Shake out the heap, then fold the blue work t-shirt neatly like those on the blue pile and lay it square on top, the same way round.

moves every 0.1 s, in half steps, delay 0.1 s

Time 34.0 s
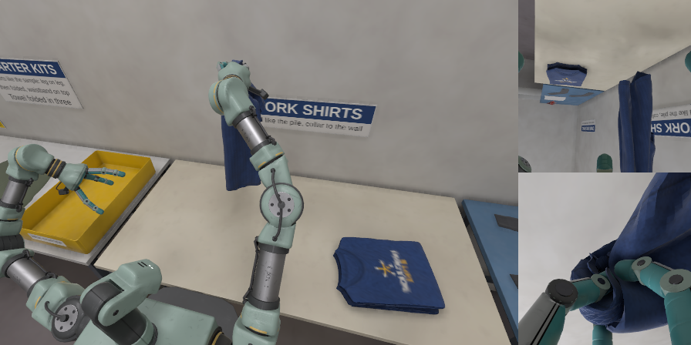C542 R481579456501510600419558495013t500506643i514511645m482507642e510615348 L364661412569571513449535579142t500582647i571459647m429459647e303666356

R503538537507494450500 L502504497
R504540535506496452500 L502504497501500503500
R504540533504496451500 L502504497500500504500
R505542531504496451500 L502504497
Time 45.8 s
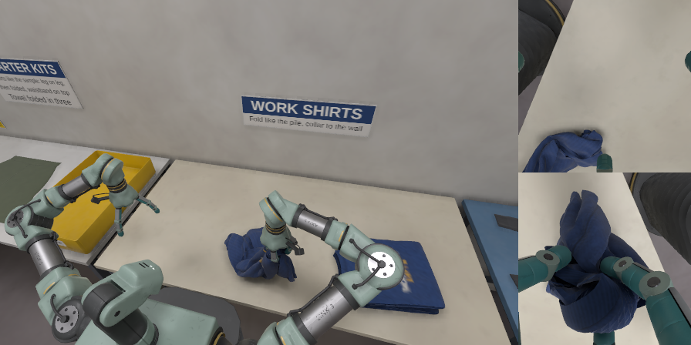C542 R507700369499600501404499472028t500459646i509499648m487507650e563645325 L374694410500600500428500570142t500582647i571459647m429459647e318659375

hold
hold
hold
hold
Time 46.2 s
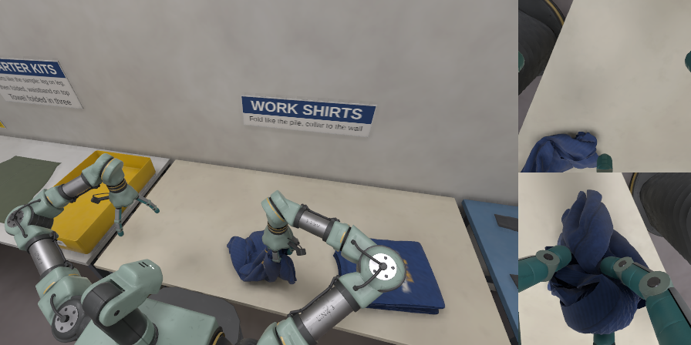C542 R508699369500600500404500473028t500459646i509499648m487507650e563645325 L374695410500600500428500570142t500582647i571459647m429459647e318659375

hold
hold
hold
hold
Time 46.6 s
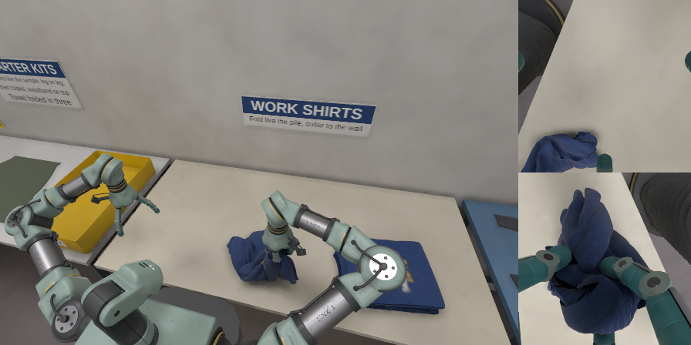C542 R508700369500600500404500473028t500459646i509499648m487507650e563645325 L374694410500600500428500570142t500582647i571459647m429459647e318658375

hold
hold
hold
hold
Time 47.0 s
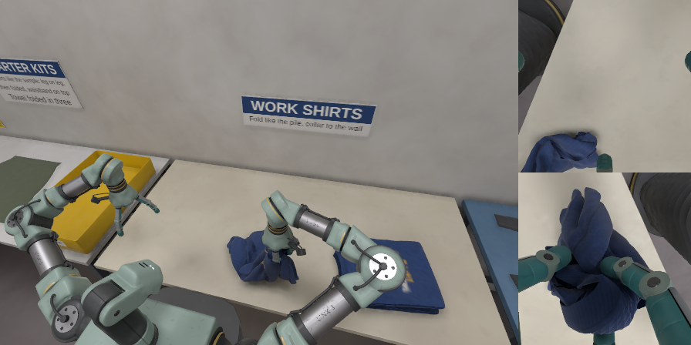C542 R508700369500600500404500473028t500459646i509499648m487507650e563645325 L374694410500600500428500570142t500582647i571459647m429459647e318659375

hold
hold
hold
hold
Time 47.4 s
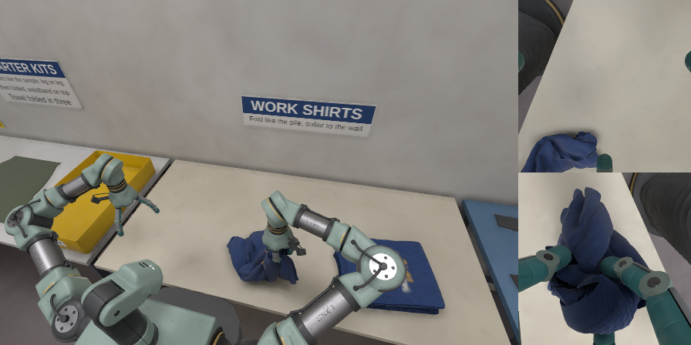C542 R508700369500600500404500472028t500459646i509499648m487507650e563645325 L374694410500600500428500570142t500582647i571459647m429459647e318659375

hold
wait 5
R498502496
R480522498500494500500
R460548501500488500500
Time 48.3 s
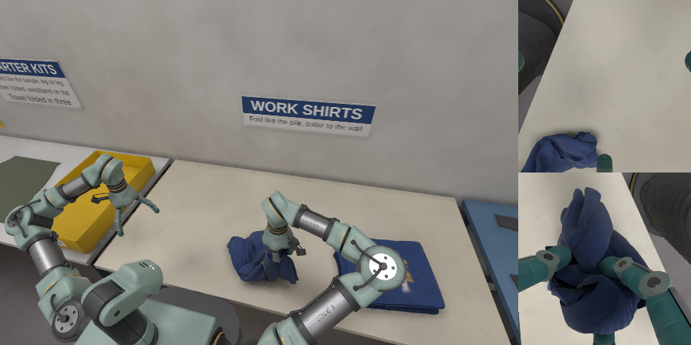C542 R508700368500600500404500473028t500459646i509499648m487507650e563645325 L374694410500600500428500570142t500582647i571459647m429459647e318659375

R441568504500482500500e476524560
R431578505500482500500
R427578505500480500500
R427578505500480500500
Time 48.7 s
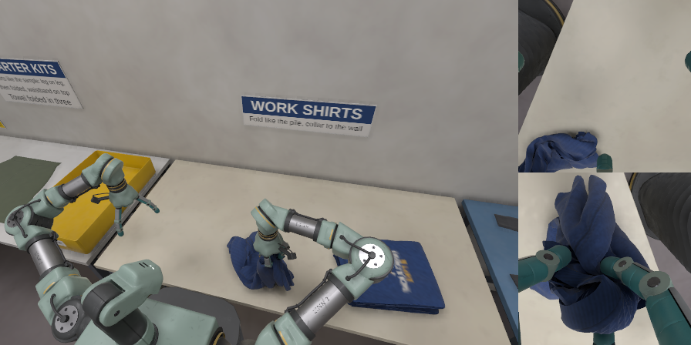C542 R499710369500600500407500464028t500459646i509499648m486507650e560648332 L374694410500600500428500570142t500582647i571459647m429459647e318658375

R424574506502480501500
R424572506502480501500
R420570508502480501500
R419568510500480500500
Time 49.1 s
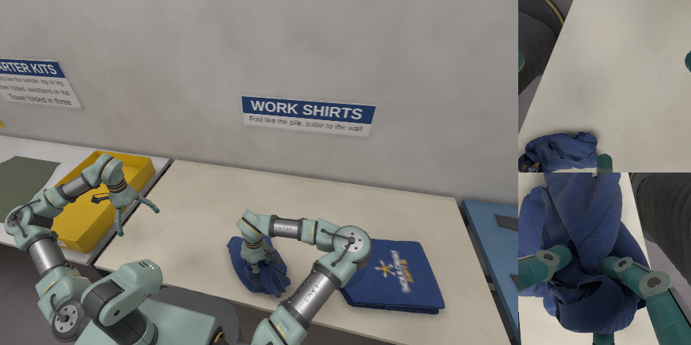C542 R488722371500600500411500455028t500459646i509499648m486506650e553654344 L374694410500600500428500570142t500582647i571459647m429459647e318658375

R417566510500482500500
R417564510499482502500
R416562512502482501500
R415562514502480501500
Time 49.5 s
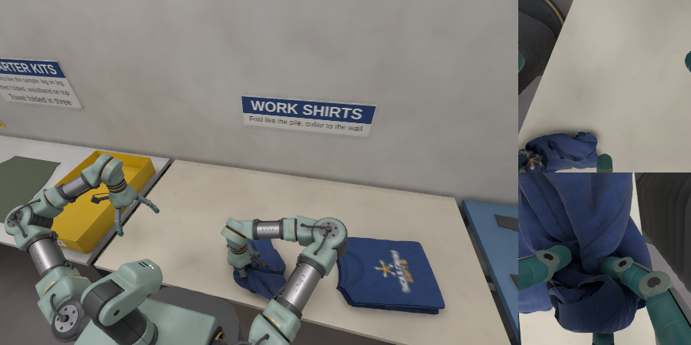C542 R475732373501600500416500446028t500459646i509499648m486506650e543660356 L374695410500600500428500570142t500582647i571459647m429459647e318658375

R412560515502480501500
R412558515502480501500
R409556515501482503500e412536550
R408554517500482500500e407536546
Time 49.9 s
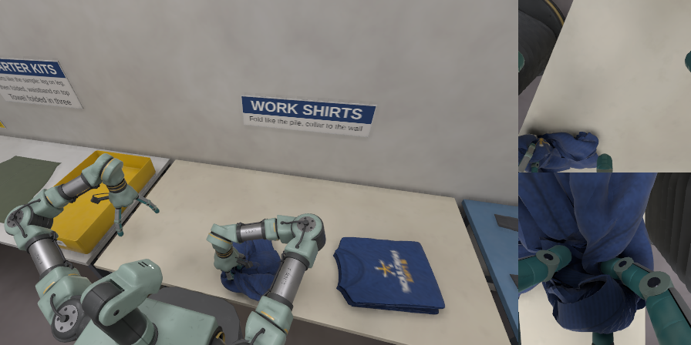C542 R461742376501600500422500437028t500459646i509500648m486505650e531667365 L374695410500600500428500570142t500582647i571459647m429459647e318658375

R405552518500482500500
R409546520502482501500
R432532513502486501500
R461518507
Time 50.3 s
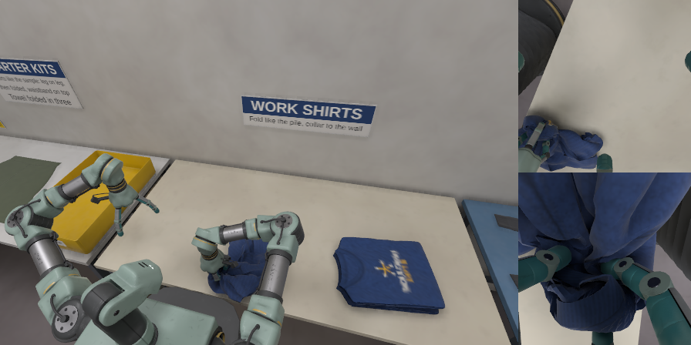C542 R447750379501600500429500430028t500459646i509500648m486505650e516672372 L374695410500600500428500570142t500582647i571459647m429459647e318659375

hold
hold
hold
hold
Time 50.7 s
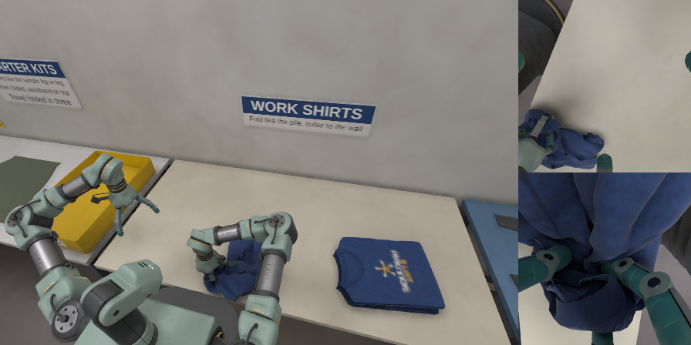C542 R444752380501600500430501428028t500459646i509500648m485505650e511674374 L374694410500600500428500570142t500582647i571459647m429459647e318658375

hold
hold
Rt500498500i497504499m505501498
Rt500489501i517515503m486511501
Rt500480501i534525501m466523499
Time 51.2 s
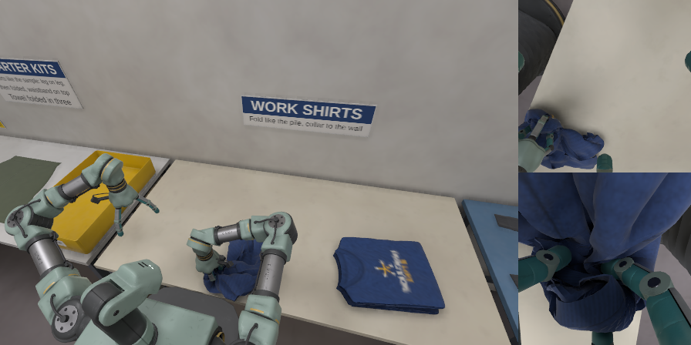C542 R444752380501600500430501428028t500459646i509500649m485505650e511674374 L374695410500600500428500570142t500582647i571459647m429459647e318659375

Rt500479500i544529497m462524497
Ri539524494m467520495
Ri522513495m483510496
Ri508505498m493504498
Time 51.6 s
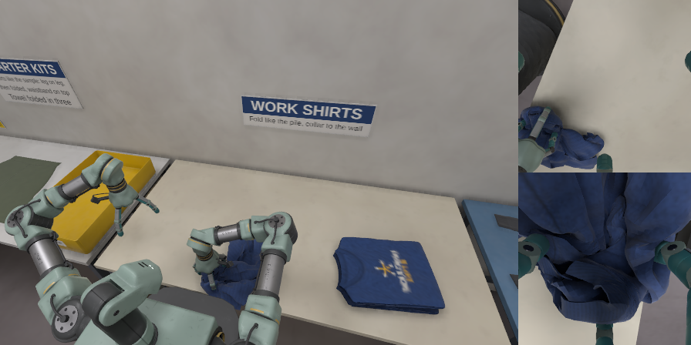C542 R444752380500600500430500428101t500437647i548528648m451529648e511674374 L374695410500600500428500570142t500582647i571459647m429459647e318659375

hold
hold
hold
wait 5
R501464498500502500500
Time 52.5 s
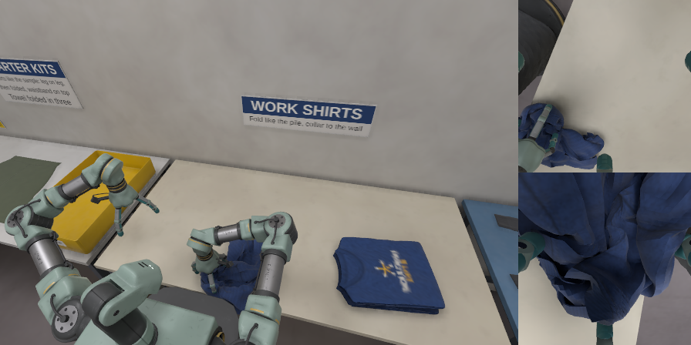C542 R444752380500600500430500428113t500435647i556533646m444532647e511674374 L374694410500600500428500570142t500582647i571459647m429459647e318659375

R501430498500504500500
R501398498500506500500
R501390498500508500500
R502392497500508500500
